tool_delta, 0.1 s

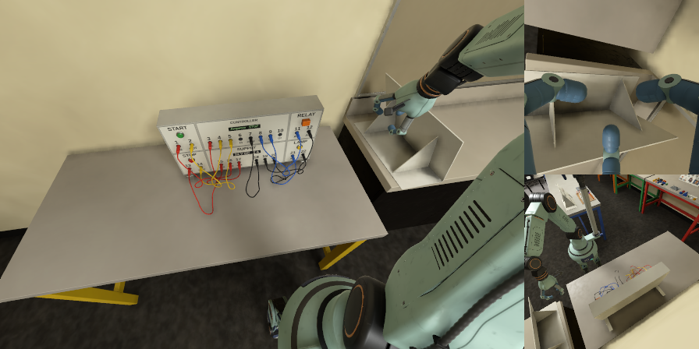R 395 400 503, 0 91 41, 3 -41 91, 50, tips 0 -33 134, 29 16 134, -29 16 134. Base. Head -9 54. Camera 762, 0 81 58, 100 0 0

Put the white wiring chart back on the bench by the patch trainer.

R501500500500500500501t500501500i500500501m500500501 B500475500 E501500
